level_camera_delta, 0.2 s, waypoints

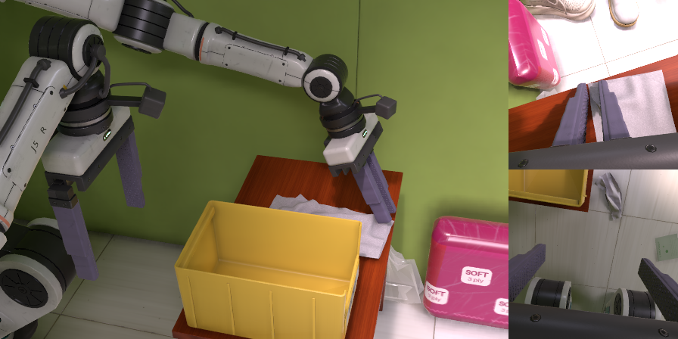R -213 554 634, 0 100 0, -28 0 -96, 128. L 180 732 861, 38 91 -18, -44 0 -90, 16. Camera 1107, -3 59 81, 100 6 0

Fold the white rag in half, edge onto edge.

L498488502500500500500
